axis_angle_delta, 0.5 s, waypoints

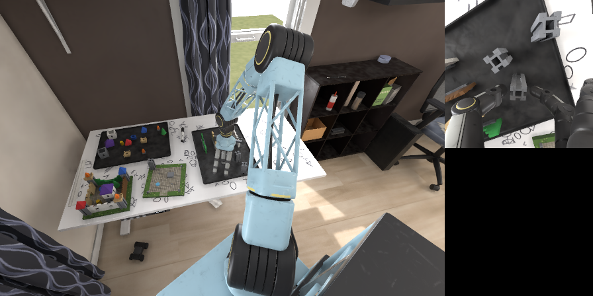R 589 -329 62, 0 0 -100, -61 79 0, 44, tips 0 -35 176, 30 123 158, 0 32 178, -30 125 157. Base. Camera 4 153 923, 55 -43 -72, -62 -79 0

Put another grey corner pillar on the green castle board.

position: 0.0 -0.1 -0.5; rotation: -0.84 -0.53 0.04 0.1; gripper: 3.7; thumb: 0.0 0.4 0.0; index: 0.0 0.2 -0.2; middle: 0.0 -0.5 0.0; ring: 0.0 -0.1 0.0
